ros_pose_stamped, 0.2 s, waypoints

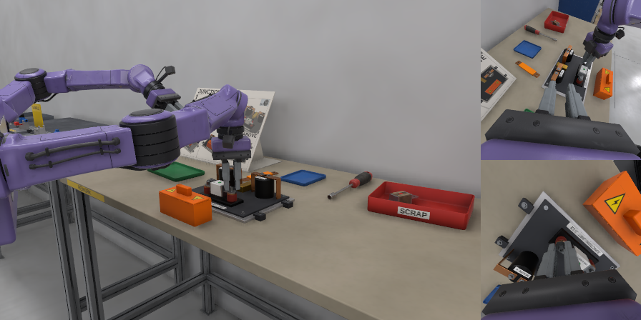R 617 -70 66, 0 0 -100, -94 34 0, 17. L 596 193 206, 44 -69 -58, -84 -54 0, 22. Base. Camera 184 -936 381, 45 86 -25, 88 -47 -2
right_pose: {position: {x: 0.6173, y: -0.0698, z: 0.0661}, orientation: {x: 0.576, y: -0.818, z: -0.001, w: 0.001}}
right_gripper: {position: 0.0172}
left_pose: {position: {x: 0.5960, y: 0.1929, z: 0.2059}, orientation: {x: 0.778, y: -0.428, z: 0.402, w: 0.223}}
left_gripper: {position: 0.0222}
base: {forward: 0.0000, left: 0.0000, turn_left: 0.000}

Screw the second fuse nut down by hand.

right_pose: {position: {x: 0.6165, y: -0.0691, z: 0.0660}, orientation: {x: 0.800, y: -0.600, z: -0.001, w: 0.001}}
left_pose: {position: {x: 0.5954, y: 0.1932, z: 0.2061}, orientation: {x: 0.778, y: -0.428, z: 0.403, w: 0.223}}
base: {forward: -0.0002, left: 0.0000, turn_left: 0.001}
